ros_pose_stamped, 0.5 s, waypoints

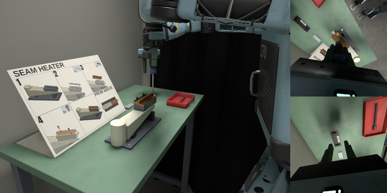R 577 -338 1009, 0 0 -100, -99 12 0, 36. L 466 -83 1105, 1 0 -100, -52 85 -1, 29. Base. Camera 206 681 1239, 34 -88 -33, -93 -36 1
right_pose: {position: {x: 0.5774, y: -0.3378, z: 1.0095}, orientation: {x: -0.665, y: 0.747, z: 0.002, w: 0.001}}
right_gripper: {position: 0.0356}
left_pose: {position: {x: 0.4661, y: -0.0830, z: 1.1053}, orientation: {x: -0.272, y: 0.962, z: -0.002, w: 0.005}}
left_gripper: {position: 0.0288}
base: {forward: 0.0000, left: 0.0000, turn_left: 0.000}

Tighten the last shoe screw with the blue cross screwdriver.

right_pose: {position: {x: 0.5780, y: -0.3378, z: 1.0093}, orientation: {x: -0.665, y: 0.747, z: 0.002, w: 0.001}}
left_pose: {position: {x: 0.4667, y: -0.0848, z: 1.1028}, orientation: {x: -0.006, y: 1.000, z: -0.001, w: 0.004}}
left_gripper: {position: 0.0002}
base: {forward: 0.0001, left: 0.0000, turn_left: 0.000}
